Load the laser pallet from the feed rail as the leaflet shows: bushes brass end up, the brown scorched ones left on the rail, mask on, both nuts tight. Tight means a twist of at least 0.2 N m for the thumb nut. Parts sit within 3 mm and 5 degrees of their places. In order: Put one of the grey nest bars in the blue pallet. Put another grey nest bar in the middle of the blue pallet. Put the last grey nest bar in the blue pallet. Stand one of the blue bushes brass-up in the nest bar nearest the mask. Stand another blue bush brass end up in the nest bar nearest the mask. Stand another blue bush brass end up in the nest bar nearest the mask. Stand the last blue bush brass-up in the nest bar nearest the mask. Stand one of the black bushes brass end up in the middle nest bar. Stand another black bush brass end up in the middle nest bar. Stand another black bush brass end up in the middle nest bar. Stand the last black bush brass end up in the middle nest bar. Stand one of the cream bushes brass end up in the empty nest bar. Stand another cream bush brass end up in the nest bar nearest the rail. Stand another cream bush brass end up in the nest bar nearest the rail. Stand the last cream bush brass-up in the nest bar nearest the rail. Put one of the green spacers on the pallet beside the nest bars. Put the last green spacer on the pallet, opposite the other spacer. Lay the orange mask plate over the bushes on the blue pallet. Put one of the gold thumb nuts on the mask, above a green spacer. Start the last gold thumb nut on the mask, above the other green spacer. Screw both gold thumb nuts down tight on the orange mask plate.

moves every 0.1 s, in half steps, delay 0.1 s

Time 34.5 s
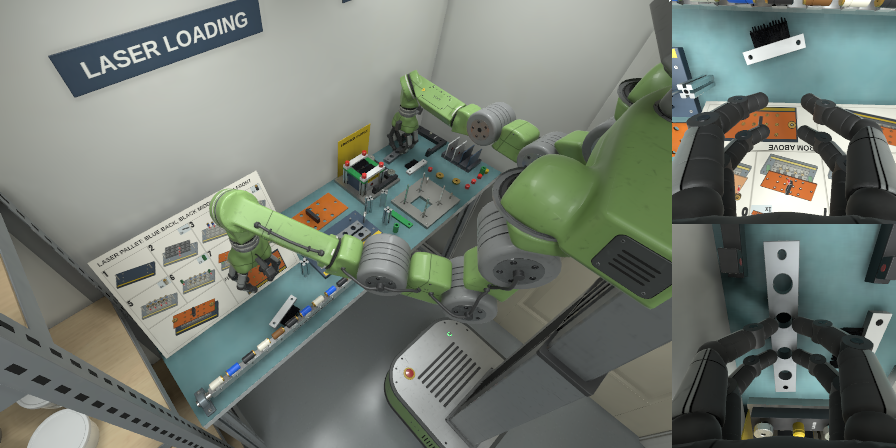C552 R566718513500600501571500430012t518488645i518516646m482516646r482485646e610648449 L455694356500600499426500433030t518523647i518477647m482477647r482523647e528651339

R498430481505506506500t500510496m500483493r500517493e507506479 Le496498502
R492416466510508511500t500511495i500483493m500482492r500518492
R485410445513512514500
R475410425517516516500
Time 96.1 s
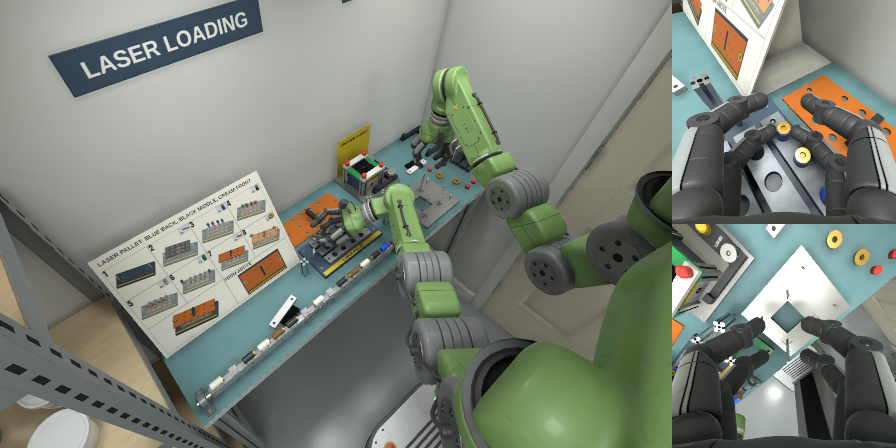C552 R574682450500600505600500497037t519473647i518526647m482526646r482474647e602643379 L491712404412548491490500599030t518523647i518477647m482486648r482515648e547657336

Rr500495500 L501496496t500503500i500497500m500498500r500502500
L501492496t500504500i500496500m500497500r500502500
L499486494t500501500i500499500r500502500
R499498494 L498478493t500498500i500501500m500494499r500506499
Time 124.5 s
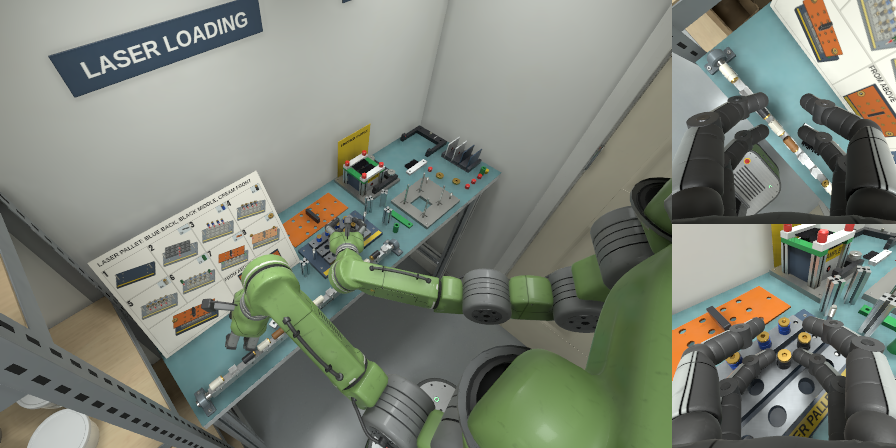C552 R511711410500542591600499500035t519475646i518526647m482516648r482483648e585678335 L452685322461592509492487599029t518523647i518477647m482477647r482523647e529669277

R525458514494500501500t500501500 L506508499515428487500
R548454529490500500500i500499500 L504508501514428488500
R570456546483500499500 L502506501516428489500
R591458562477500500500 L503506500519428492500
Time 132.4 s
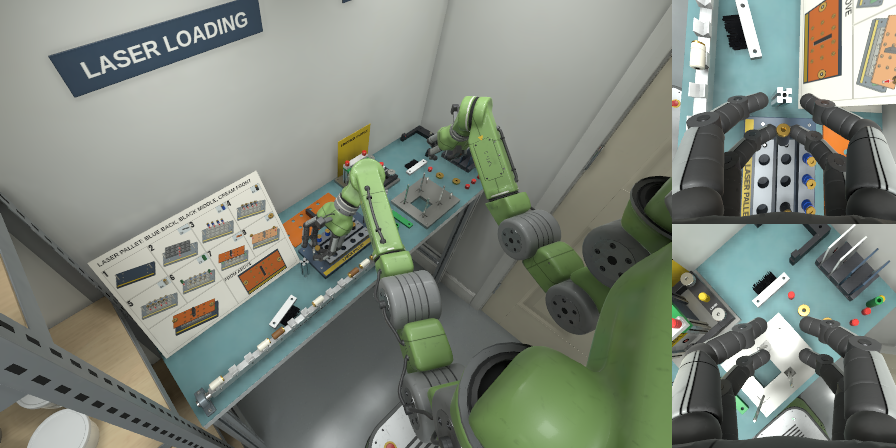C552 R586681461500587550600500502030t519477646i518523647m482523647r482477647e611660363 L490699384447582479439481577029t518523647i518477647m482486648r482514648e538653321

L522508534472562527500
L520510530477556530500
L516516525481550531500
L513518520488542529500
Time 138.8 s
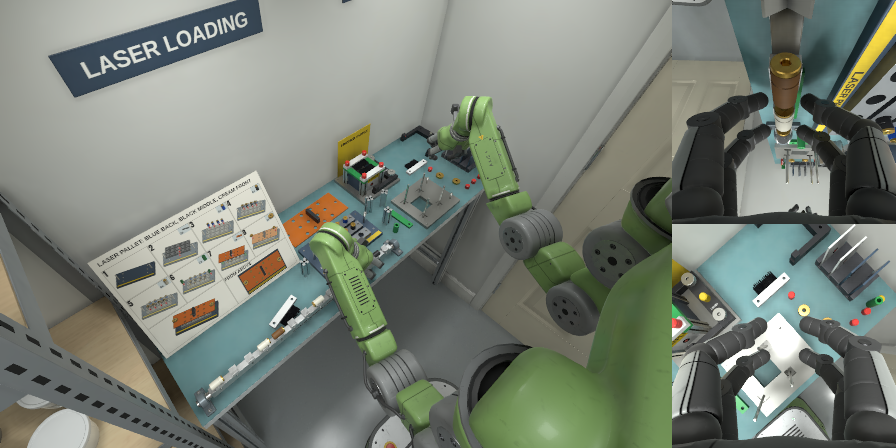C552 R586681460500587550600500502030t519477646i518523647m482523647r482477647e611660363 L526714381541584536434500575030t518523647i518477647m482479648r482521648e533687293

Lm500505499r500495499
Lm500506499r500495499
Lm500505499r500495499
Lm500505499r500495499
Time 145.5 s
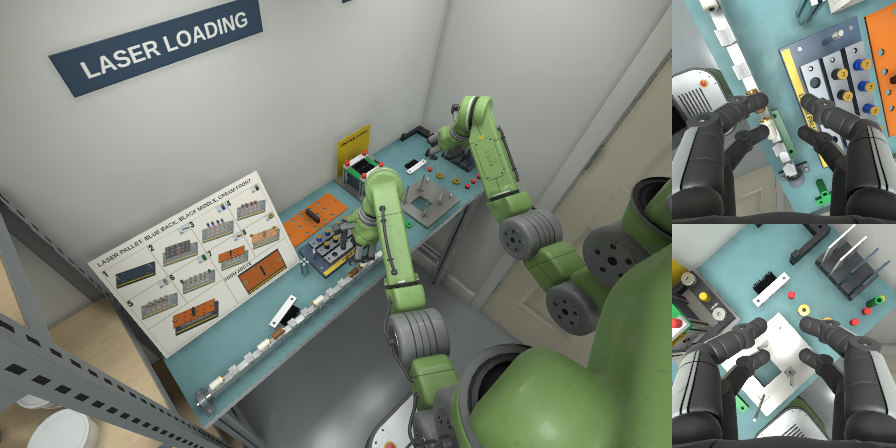C552 R587681460499587550600500502030t519477646i518523647m482523647r482477647e611660363 L516699379483599503466491593030t518523647i518477647m482477647r482523647e541665307

L506514472518468441500
L502526481520466447500
L498538489520468455500
L498546493517476465500
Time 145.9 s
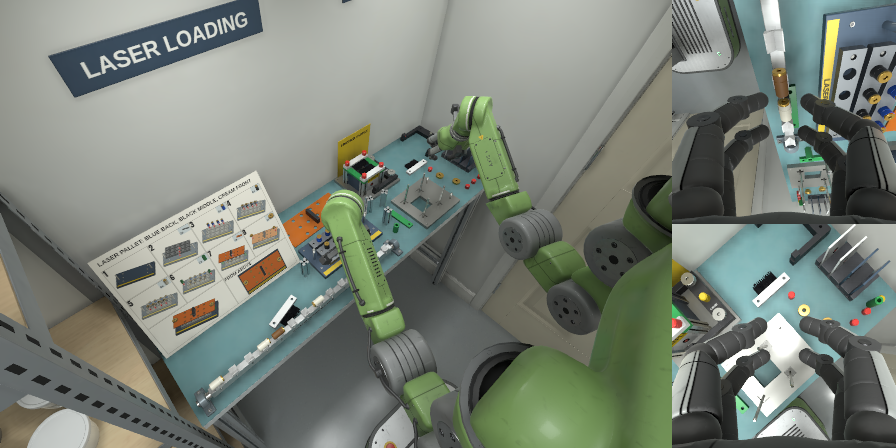C552 R586681460499587550600500502030t519477646i518523647m482523647r482477647e611660363 L518703374521596519442497582030t518523647i518477647m482477647r482523647e534671298

L498550496513482477500
L500540497508488489500
L501528496505494494500
L501516496
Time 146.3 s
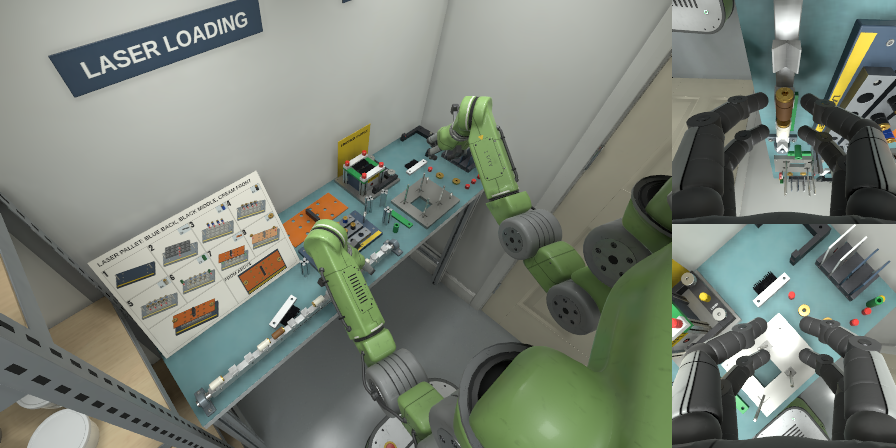C552 R586681460500587550600500502030t519477646i518523647m482523647r482477647e611660363 L518712374533590530433500574030t518523647i518477647m482477647r482523647e533683292

hold
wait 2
Lm500503501r500497501
hold
hold
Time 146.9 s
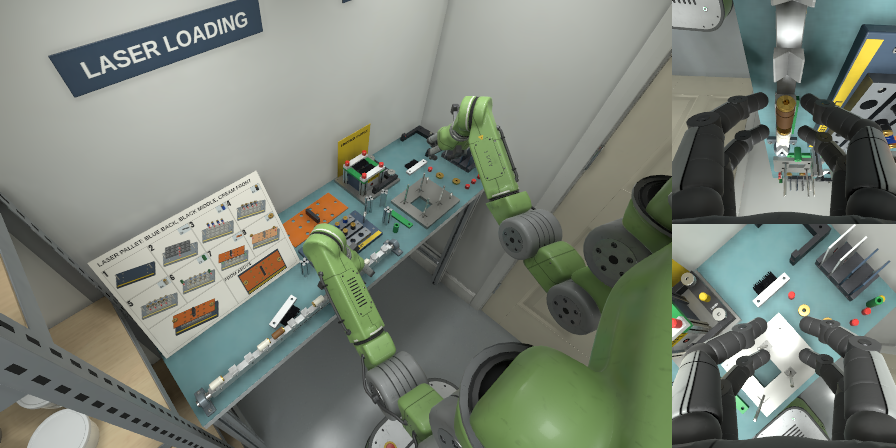C552 R586681460500587550600500502030t519477646i518523647m482523647r482477647e611660363 L518714374533589530432500574030t518523647i518477647m482477647r482523647e533684291

Lm500504500r500496500
Lm500504500r500496500
Lm500504500r500496500
Lm500504500r500495500
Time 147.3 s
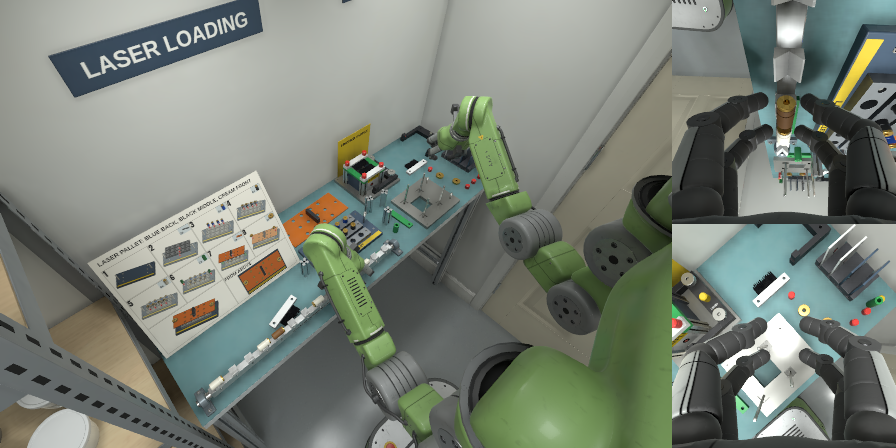C552 R586681460500587550600500502030t519477646i518523647m482523647r482477647e611660363 L518714374533589530432500574030t518523647i518477647m482482647r482519648e533684291

Lm500505499r500495499
Lm500505499r500495499
Lm500504499r500494498
Lm500505499r500493498
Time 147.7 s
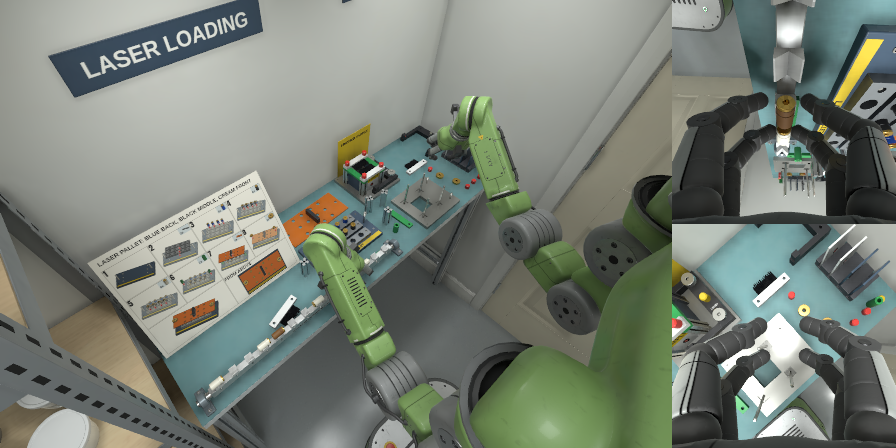C552 R586681460500587550600500502030t519477646i518523647m482523647r482477647e611660363 L518714374533589530432500574030t518523647i518477647m482486647r482515648e533684291

Lm500505499
L500498497m500506499
L500492497m500506498r500493498
L501482498m500507498
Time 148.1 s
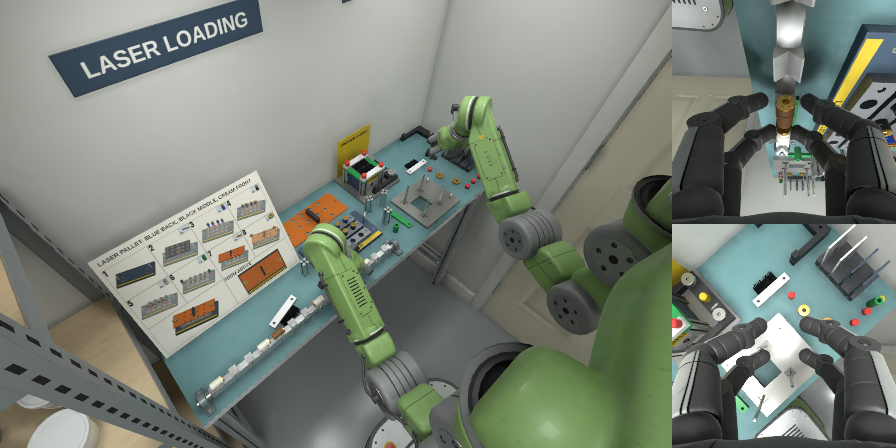C552 R586681460500587550600500502030t519477646i518523647m482523647r482477647e611660363 L518714374533589530432500574030t518523647i518477647m482486648r482514647e533684291

L502466501499502504500
L502454504494504511500
L505454514487510523500
L508460526482518537500
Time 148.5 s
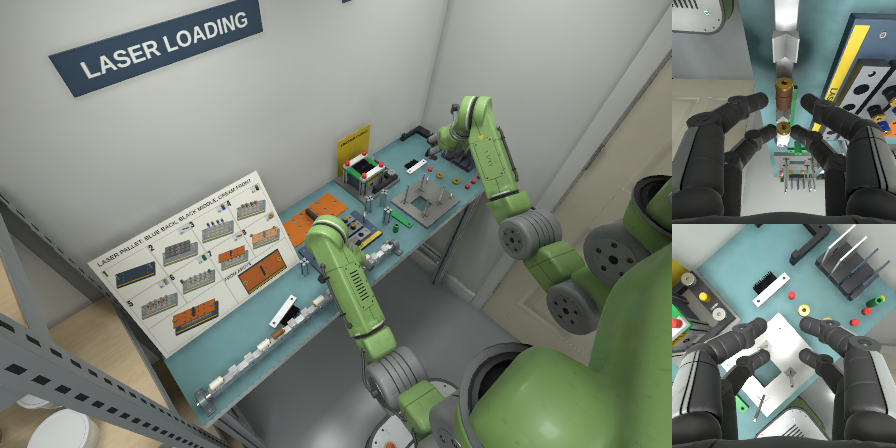C552 R586681460500587550600500502030t519477646i518523647m482523647r482477647e611660363 L518707375530591528433499575030t518523647i518477647m482486648r482514648e532680294

L506470532478524549500
L503480532475530556500
L495484529475534559500
L487484527478534559500
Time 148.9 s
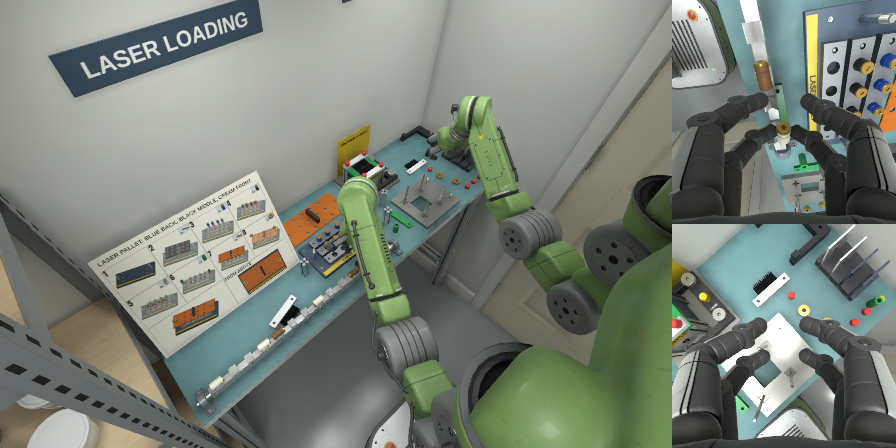C552 R586681461500587550600500502030t519477646i518523647m482523647r482477647e611660363 L518701381501600510449492586030t518523647i518477647m482486648r482514648e537667305

L481486525478534559500
L477488523479534560500
L477494523482534559500
L478502526484532561500
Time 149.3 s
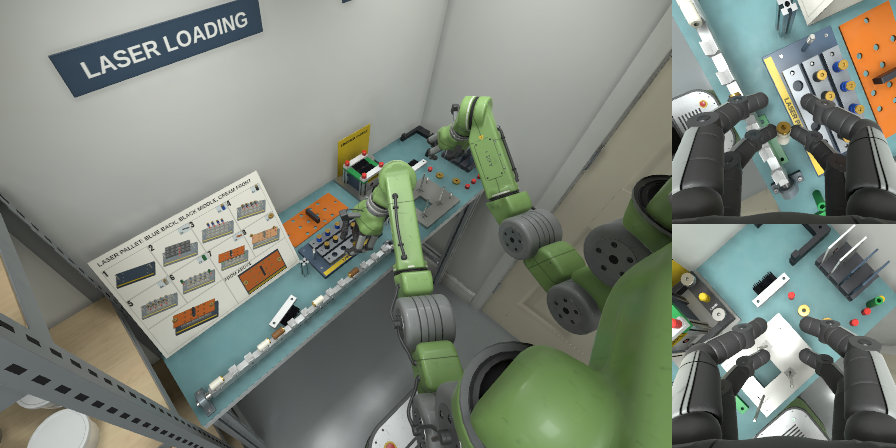C552 R587681461500587550600500502030t519477646i518523647m482523647r482477647e611660363 L513698387459591498478492597030t518523647i518477647m482486648r482514648e545661313

L482510527488530559500
L491518526493526555500
L494528521498522546500
L498536516499518534500
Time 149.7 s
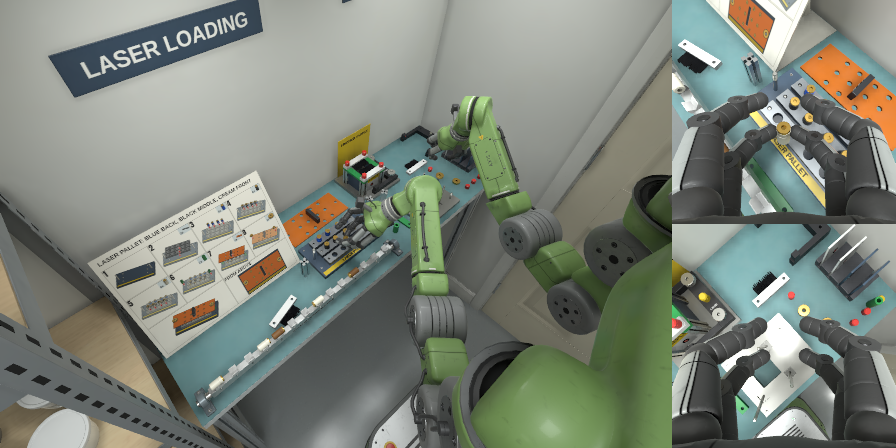C552 R587681461500587550600500502030t519477646i518523647m482523647r482477647e611660363 L509699393424565502502498600030t518523647i518477647m482486648r482514648e552666315

L498538509501510521500
L499532502503506510500
L498518499
hold
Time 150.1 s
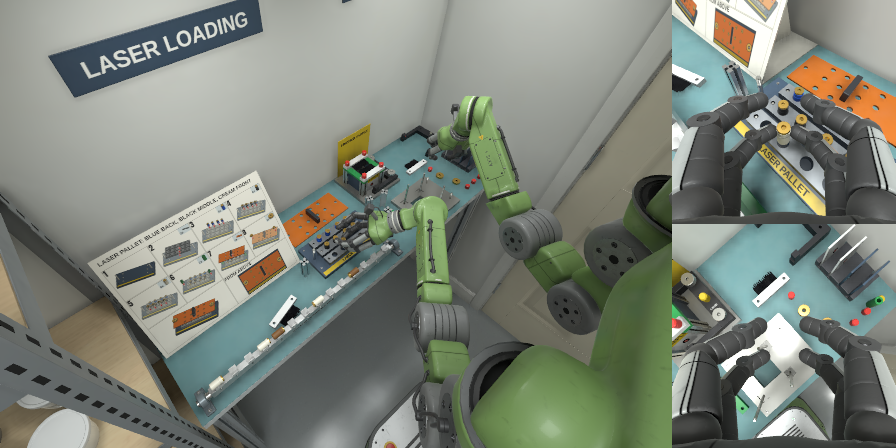C552 R587681461500587550600500502030t519477646i518523647m482523647r482477647e611660363 L508706396414551509510500599030t518523647i518477647m482486648r482514648e554672314

hold
hold
L502502497501500506500
L502504497500500510500
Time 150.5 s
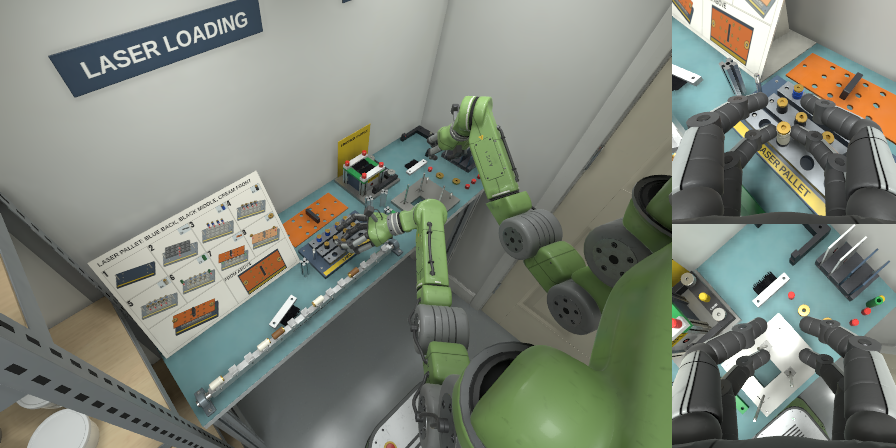C552 R587681460500587550600500502030t519477646i518523647m482523647r482477647e611660363 L508707396414550510511499599030t518523647i518477647m482486648r482514648e554672313

L502508497500500507500
L501510496
L500514497
L500516497
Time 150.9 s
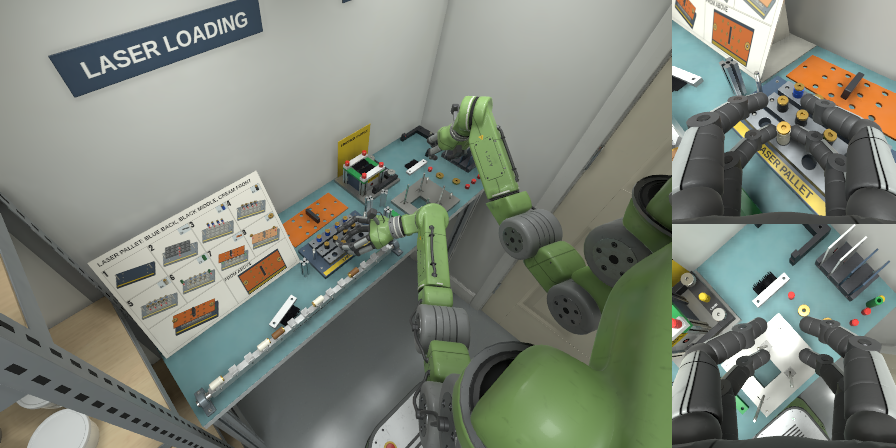C552 R587681461500587550600500502030t519477646i518523647m482523647r482477647e611660363 L509709396412546510511500599030t518523647i518477647m482486648r482514648e555673314

L500514497
L500510497
hold
hold
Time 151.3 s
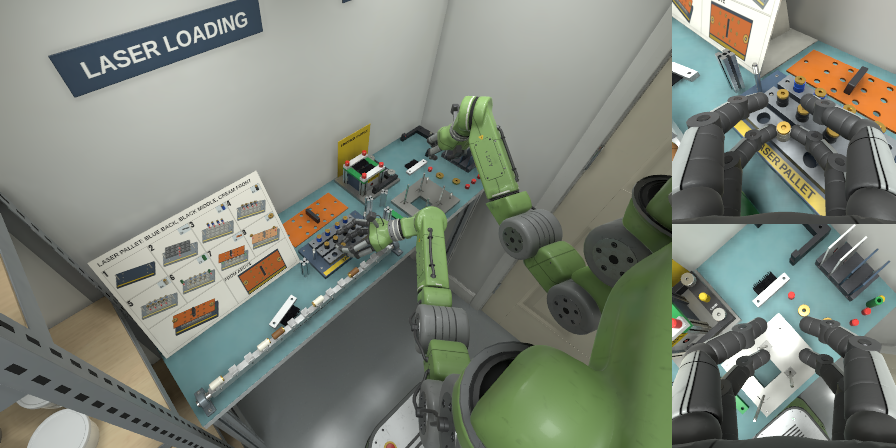C552 R587681461500587550600500502030t519477646i518523647m482523647r482477647e611660363 L509712396412546510511500599030t518523647i518477647m482486648r482514648e555674314

Lm500502499r500498499
L500498497m500501500r500499500
Li500499500m500499500r500501500
Lt500502500i500498500m500499500r500501500
L500496497t500503500i500497500m500498500r500502500
L500494497t500504500i500497500m500497500r500502500
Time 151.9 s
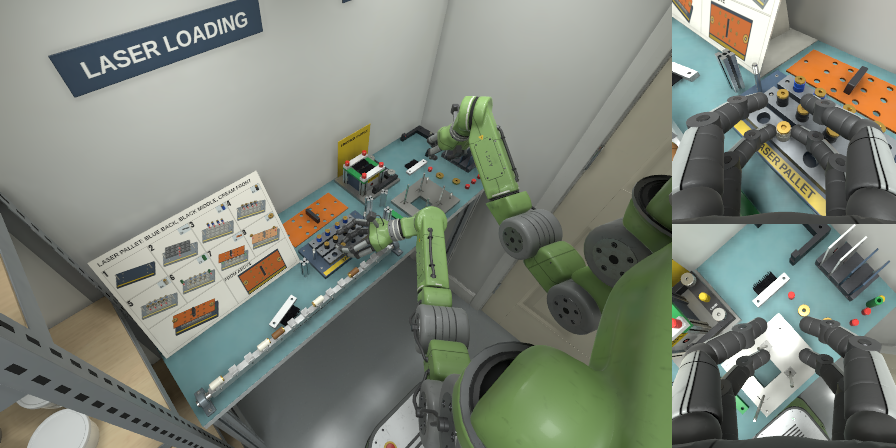C552 R587681461500587550600500502030t519477646i518523647m482523647r482477647e611660363 L509712396412546510511500599031t518523647i518476647m482485648r482515648e555674314

L500486497t500501500i500499500r500502500
L499480494t500499500i500501500m500494499r500506499
L498470489500496493500t500497500i500503500m500494499r500507499
L493466480501492483500t500497500m500495499r500505499
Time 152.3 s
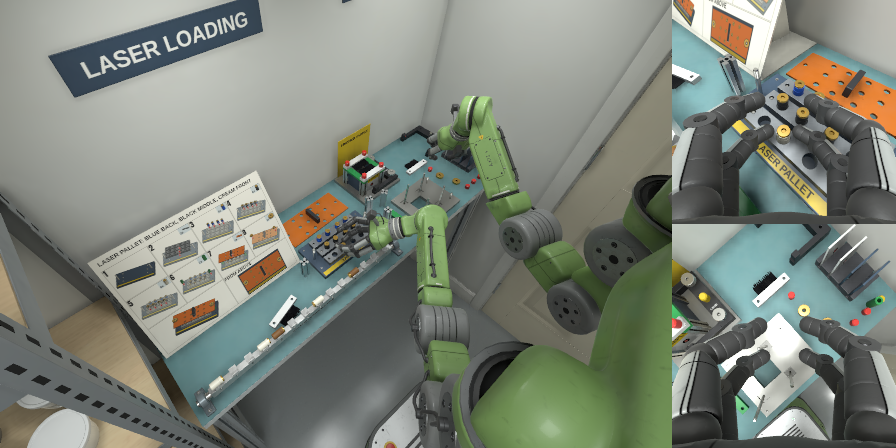C552 R587681461500587550600500502030t519477646i518523647m482523647r482477647e611660363 L509709396412546510511500599036t518526647i518474647m482482648r482518648e555673313

L485472463501486468500
L478484446504478455500
L474490432507474445500
L469492421509472439500
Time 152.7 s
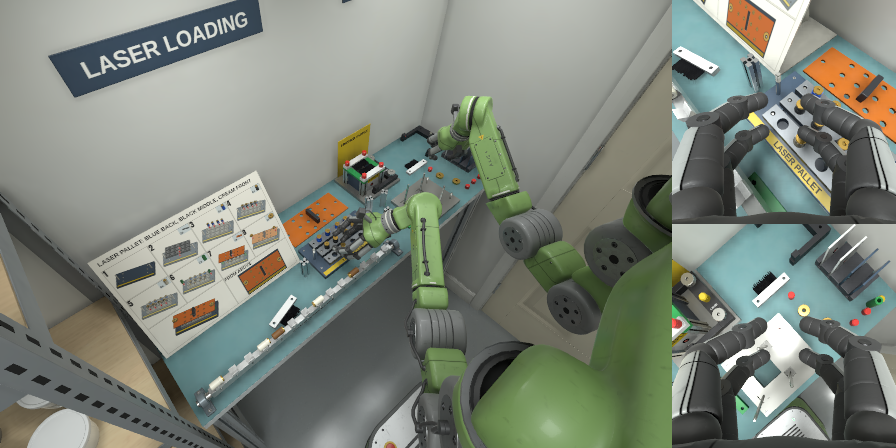C552 R587681461499587550600500502030t519477646i518523647m482523647r482477647e611660363 L506705389424565502501497600030t518523647i518477647m482477647r482523647e551670310

L468490413513472437500
L469486409516472437500
L466486409516472437500
L464490412517470435500
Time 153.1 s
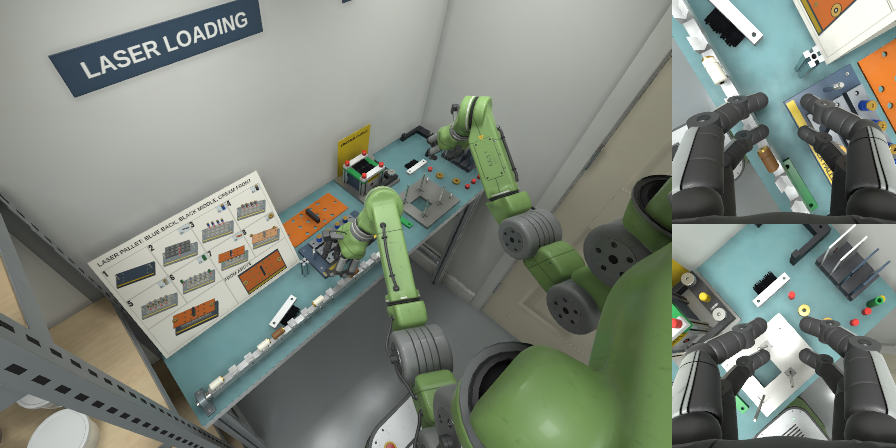C552 R586681460499587550600500502030t519477646i518523647m482523647r482477647e611660363 L501703371462592499478492597030t518523647i518477647m482477647r482523647e541669299

L461498420519468436500
L457506427521466440500
L459516438520466445500
L462524451519468452500e462520471
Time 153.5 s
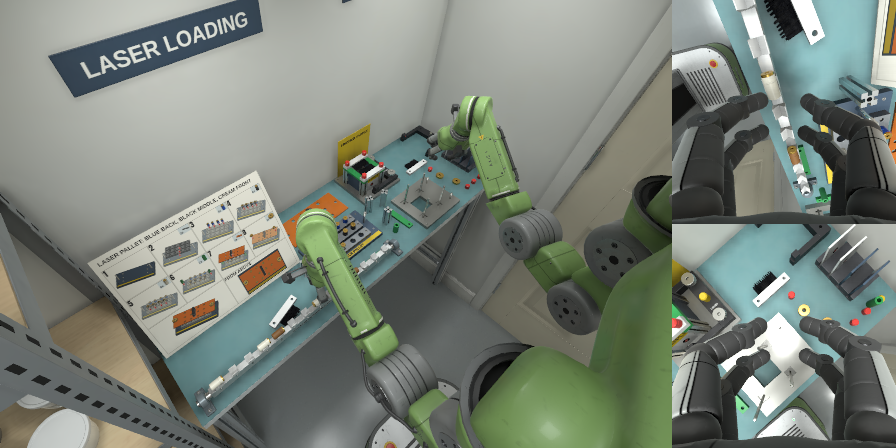C552 R586681460499587550600500502030t519477646i518523647m482523647r482477647e611660364 L494703354507599511453494588030t518523647i518477647m482477647r482523647e531668288

Re498500503 L468534466518474463500e474528475
L475540476515480474500
L487534485509486484500
L494528491
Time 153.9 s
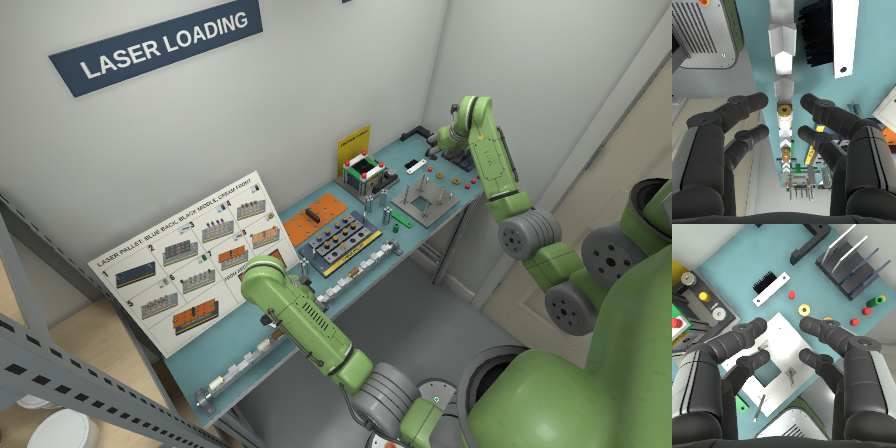C552 R586681460500587550600500502030t519477646i518523647m482523647r482477647e611660364 L487710346532591528435499576030t518523647i518477647m482477647r482523647e525675282

L500516497501498498500
L501504498
hold
hold
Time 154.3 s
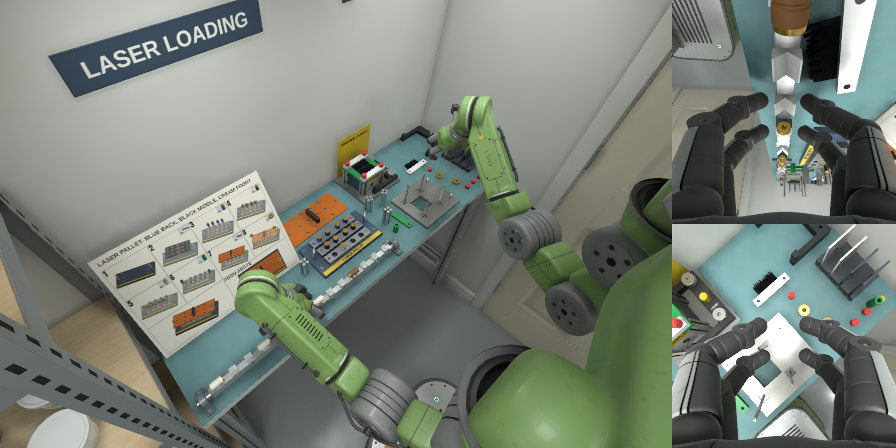C552 R586681460500587550600500502030t519477646i518523647m482523647r482477647e611660364 L487714346534589530433500574030t518523647i518477647m482477647r482523647e525677281

hold
hold
L503500500
hold
hold
L501498498
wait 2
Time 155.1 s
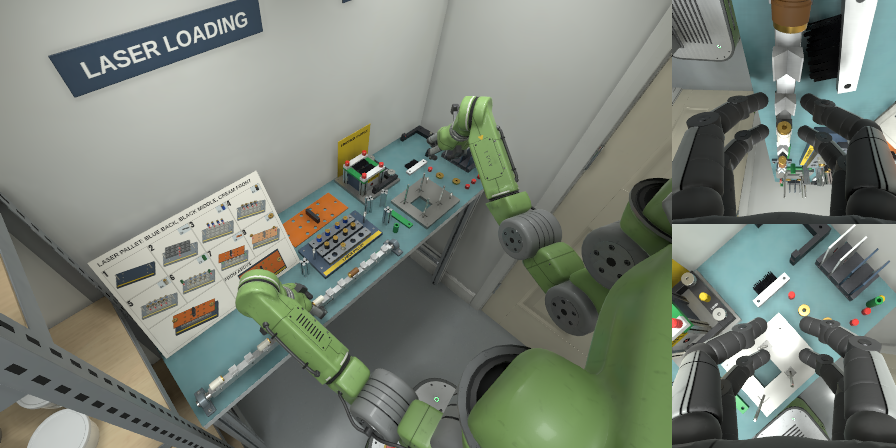C552 R586681460500587550600500502030t519477646i518523647m482523647r482477647e611660364 L487714346534589530433500574030t518523647i518477647m482477647r482523647e525678281

Lm500503501r500497501
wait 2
Lm500504500r500496500
Lm500505500r500496500
Lr500496500
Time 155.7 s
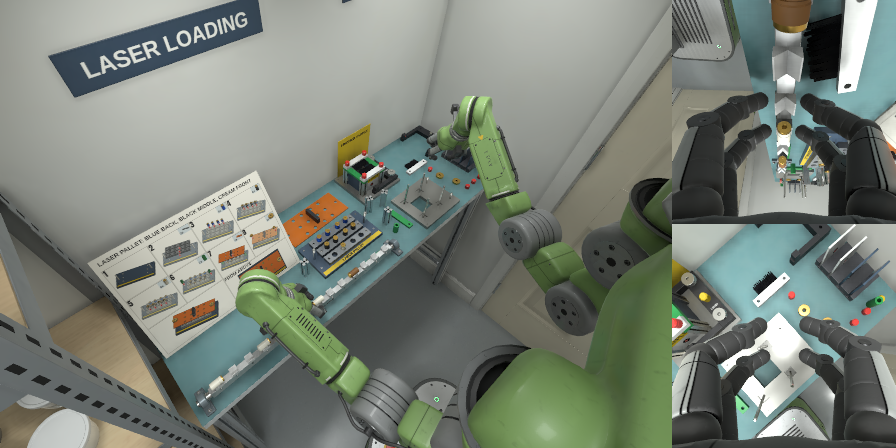C552 R586681460500587550600500502030t519477646i518523647m482523647r482477647e611660364 L487714346534589530433500574030t518523647i518477647m482480648r482520648e525678281

Lm500505500r500495500
Lm500506499r500495499
Lr500495499
Lm500505498r500494498
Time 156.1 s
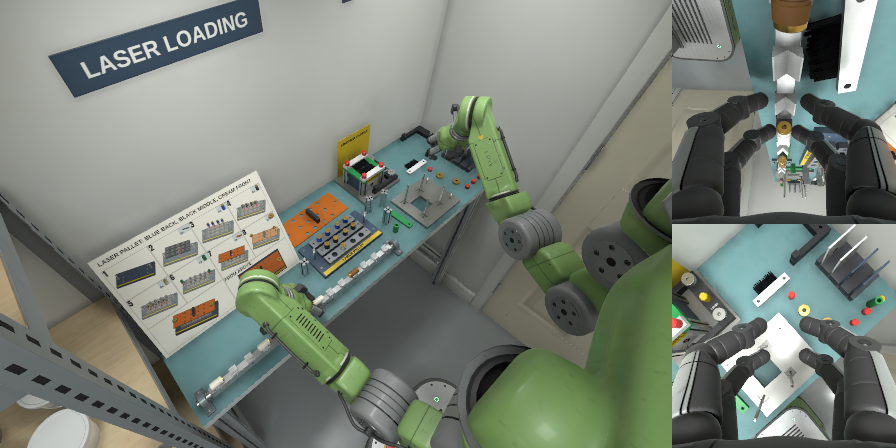C552 R586681460500587550600500502030t519477646i518523647m482523647r482477647e611660364 L487714346534589530433500574030t518523647i518477647m482485648r482515648e525678281

Lm500506498r500493498
Lm500507498
L501498498
L501492498r500493498
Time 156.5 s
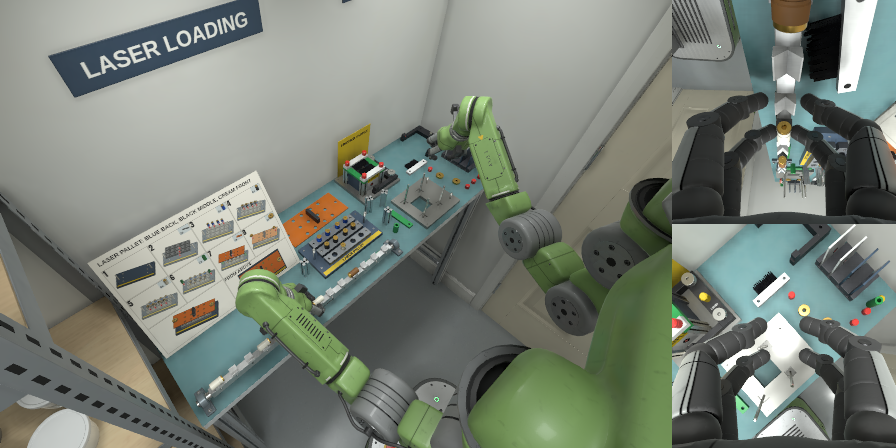C552 R586681460500587550600500502030t519477646i518523647m482523647r482477647e611660364 L487714346534589530433500574030t518523647i518477647m482486647r482514647e525678281

L501482498499500502500
L505470506498502506500
L511462518495506514500
L522466537488514526500
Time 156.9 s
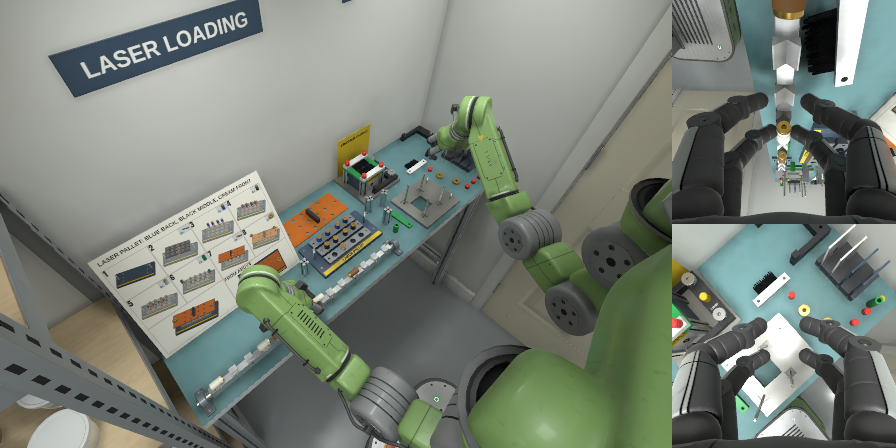C552 R586681460500587550600500502030t519477646i518523647m482523647r482477647e611660364 L487710347532590529433499575030t518523647i518477647m482486648r482514648e525676282

L529476555482520537500
L537484571479526547500
L542490580479530554500
L545490582479532557500
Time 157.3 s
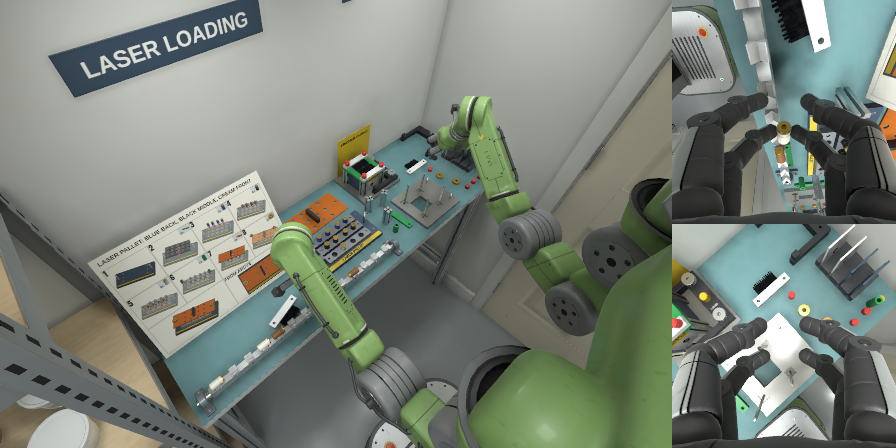C552 R586681460500587550600499502030t519477646i518523647m482523647r482477647e611660364 L492705358510598514446493584030t518523647i518477647m482486648r482514648e529670290

L547490581479534557500
L547492581481534558500
L547492581482532559500
L546494578484530558500
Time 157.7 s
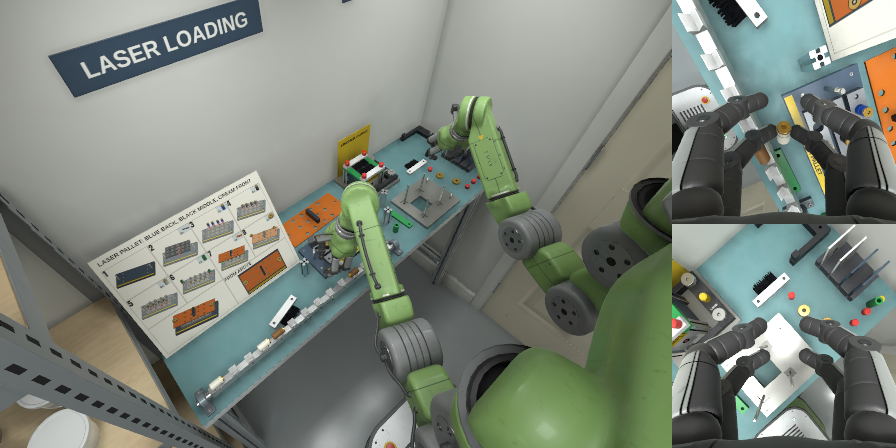C552 R586681461500587550600500502030t519477646i518523647m482523647r482477647e611660363 L501703376469595500473491596030t518523647i518477647m482486648r482514648e538667304

L547496576485530559500
L547498571489528557500
L541502562493524552500
L534512548497520543500
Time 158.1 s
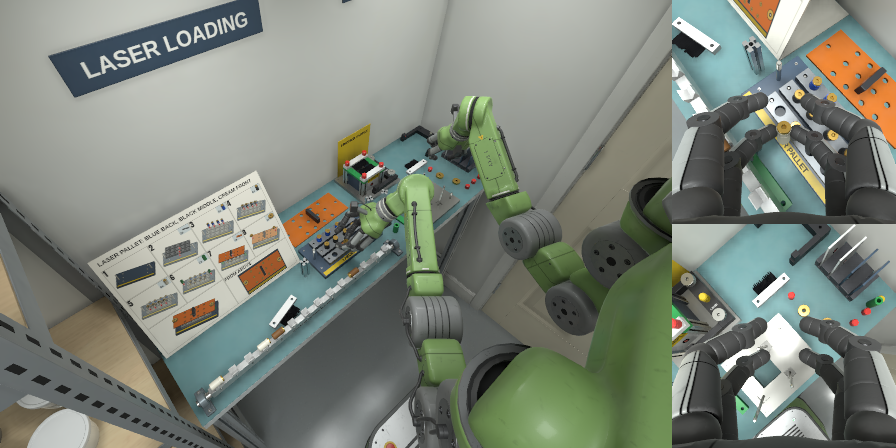C552 R587681461500587550600500502030t519477646i518523647m482523647r482477647e611660363 L510702393431572501498497600030t518523647i518477647m482486648r482514648e551665316

L525522537499516534500
L514528521501510521500
L505526506500506510500
L498518499500502503500
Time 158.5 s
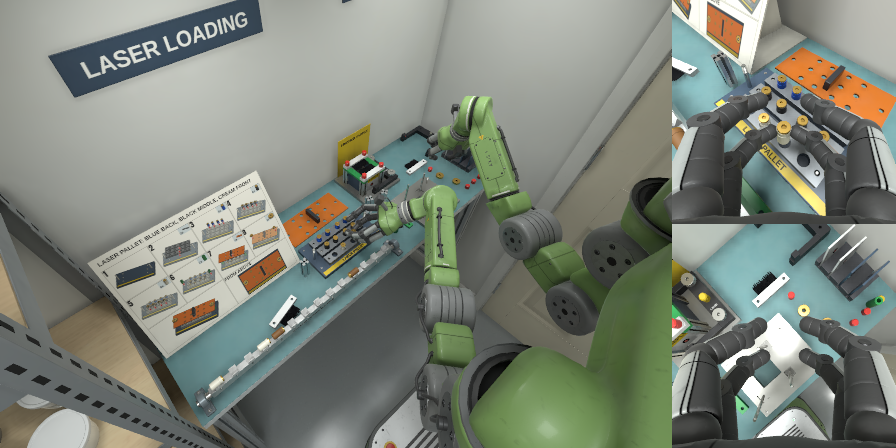C552 R587681461500587550600500502030t519477646i518523647m482523647r482477647e611660363 L516705403415552508510500600030t518523647i518477647m482486648r482514648e558667321

hold
L498500496
hold
hold
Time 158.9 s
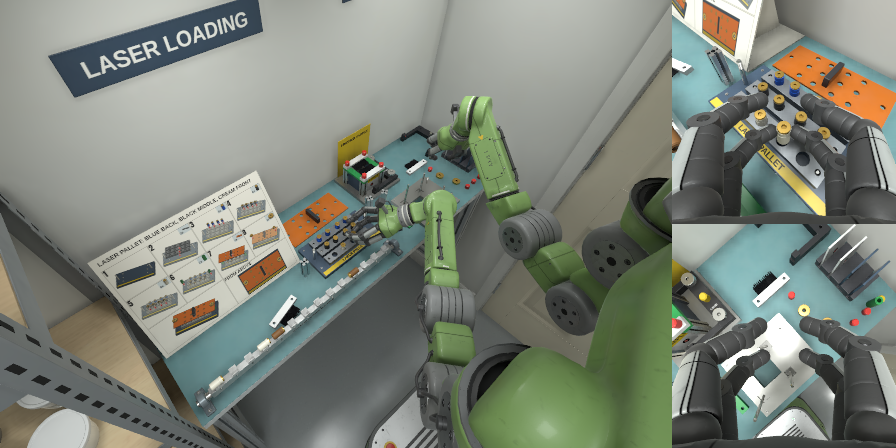C552 R586681460500587550600500502030t519477646i518523647m482523647r482477647e611660363 L516707403414551509510500599030t518523647i518477647m482486648r482514648e558668321

hold
hold
L498498496
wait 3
L502502497501500506500
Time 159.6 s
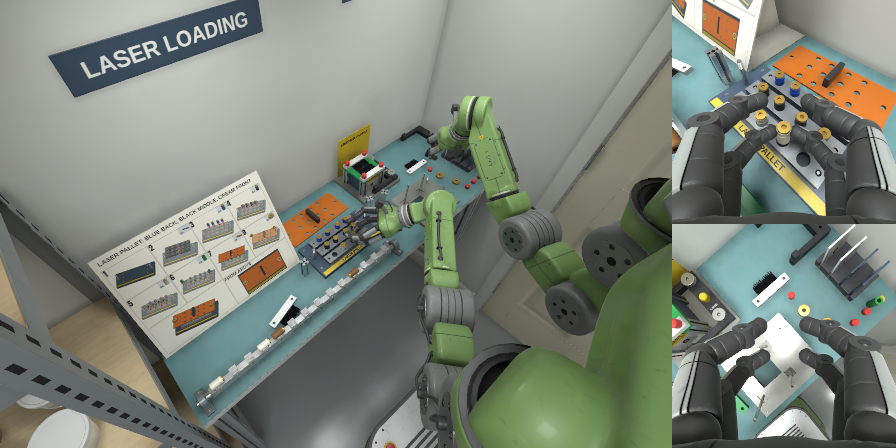C552 R587681461500587550600500502030t519477646i518523647m482523647r482477647e611660363 L516707403414551509510500599030t518523647i518477647m482486648r482514648e558668321

L504506495502500511500
R500498497 L502508497501500508500
L500510497
L500512497
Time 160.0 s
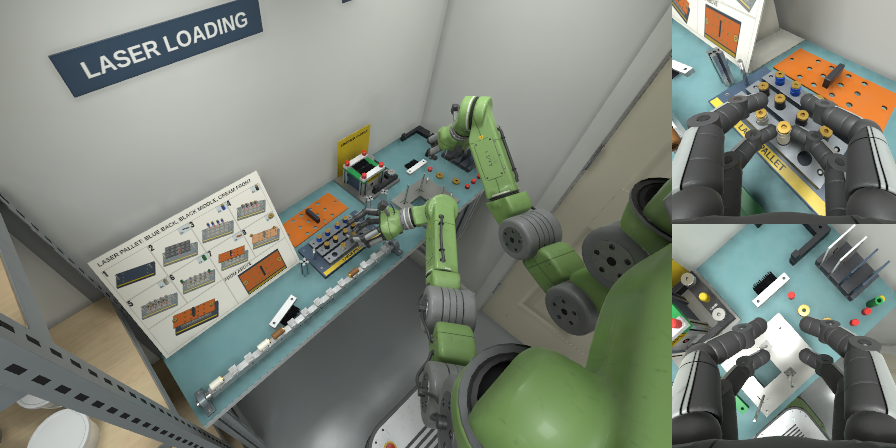C552 R587681461500587550600500502030t519477646i518523647m482523647r482477647e611660363 L516708403412546509510500599030t518523647i518477647m482486648r482514648e559669322

L499516494
L500512497
L500508497
L500504497
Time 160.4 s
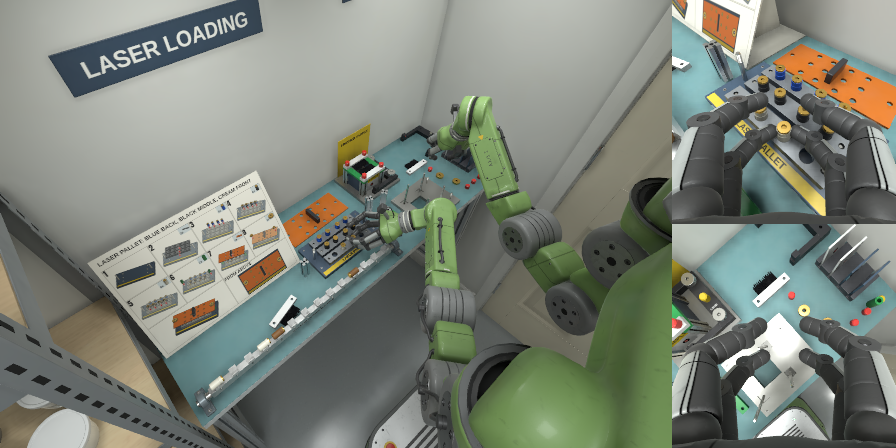C552 R586681461500587550600500502030t519477646i518523647m482523647r482477647e611660363 L516712403412546509510500599030t518523647i518477647m482486648r482514648e559670322

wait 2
Lm500502499r500498499
L500498497m500501500r500499500
Lt500501500i500499500m500499500r500501500
Lt500502500i500498500m500499500r500501500
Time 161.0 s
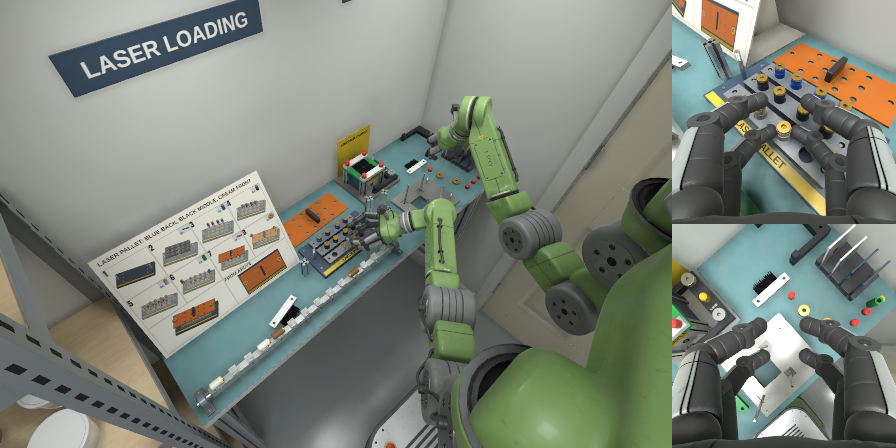C552 R586681461500587550600500502030t519477646i518523647m482523647r482477647e611660363 L516712403412546509510500599031t518523647i518477647m482485648r482515648e559670322

L500496497t500503500i500497500m500498500r500502500
L500494497t500503500i500497500m500498500r500503500
L500486497t500501500m500497500
L499478494t500499500i500501500m500493499r500507499
L491468488t500497500i500503500m500493499
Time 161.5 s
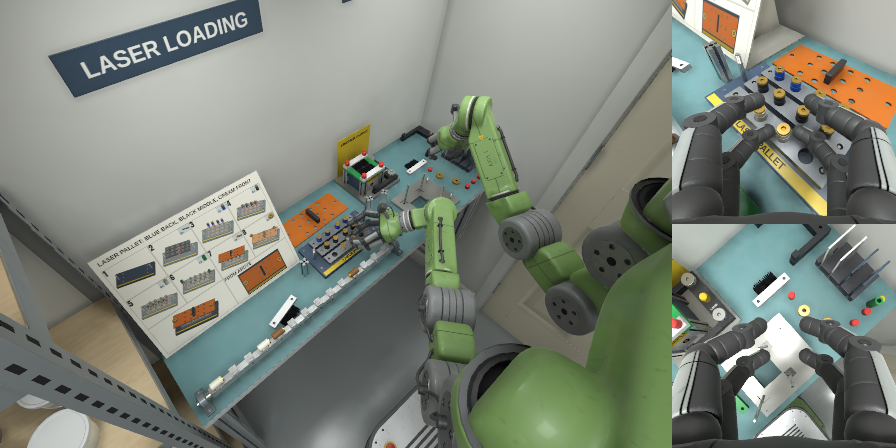C552 R586681461500587550600500502030t519477646i518523647m482523647r482477647e611660363 L516710403412546509510500599036t518526647i518474647m482483648r482518648e559669322

L479458481500496497500m500495499
L460448467499492494500
R496498495 L444444452500488490500
R483496479500502500500 L426442436500484487500
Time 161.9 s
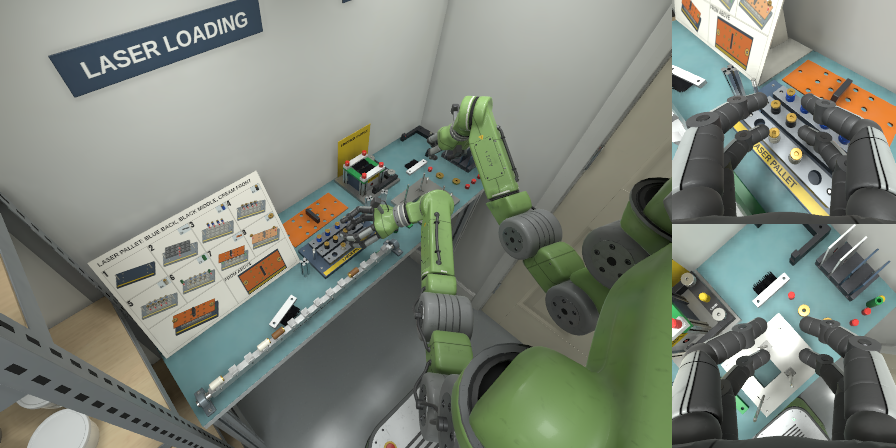C552 R586681461499587550600500502030t519477646i518523647m482523647r482477647e611660363 L510701398413550506507500600031t518523647i518476647m482477647r482523647e556669318

R468494463497504500500e488508489 L415440427500482487500
R448498446494506501500e480512487 L408440422500482487500
R434504432492508501500e474514485 L407442421501482486500
R422512418488512503500 L407442421501480486500
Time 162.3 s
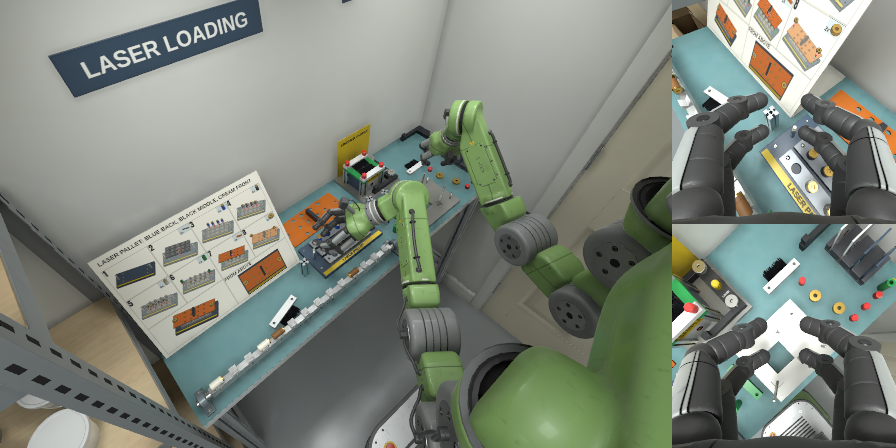C552 R578681452501588548600500498030t519477646i518523647m482523647r482477647e608662361 L491688382419559496495499600030t518523647i518477647m482477647r482523647e547667310

R412516408485516503500 L408444422501480486500
R410516404484518505500 L408442422501482486500
R411516402484518505500 L407442421503482487500
R412516400484520505500 L407440421503482487500
